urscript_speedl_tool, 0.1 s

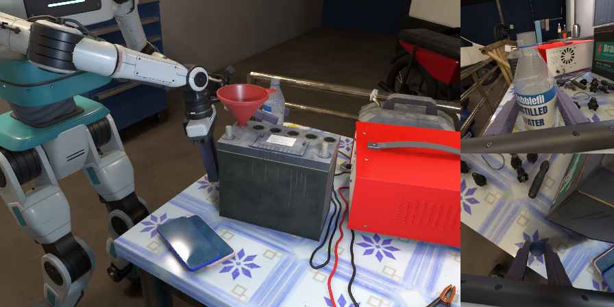R -43 552 892, 18 98 -3, -14 0 -99, 30. L 151 505 1154, 82 18 -54, -55 -1 -84, 66. Camera 590, 0 48 87, 100 0 0

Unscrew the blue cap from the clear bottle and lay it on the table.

speedl(in_tool([0.013, -0.014, 0.047, 0.00, 0.00, 0.00]), a=5) # right
rq_move(255) # right
speedl(in_tool([-0.001, -0.089, 0.066, 0.44, 0.02, -0.05]), a=5) # left
rq_move(143) # left
